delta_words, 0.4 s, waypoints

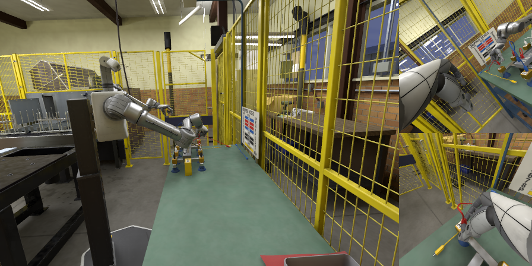R -21 399 1634, -36 83 43, 85 9 52, 2, tips 17 37 122, 19 62 125, 7 49 67, -11 46 60. L -290 254 1894, 47 88 -11, -85 48 21, 12, tips 16 -31 122, 18 -71 123, 7 -47 80, -11 -44 71. Base. Camera 1369, -1 22 98, 100 4 0

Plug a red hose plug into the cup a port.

R down 1 tipright 1 close 2t504515495i503486493m500500500r500499500 L right 0 tipaway 0 close 1t500500500i499500501m500501500r500500499 B500500500
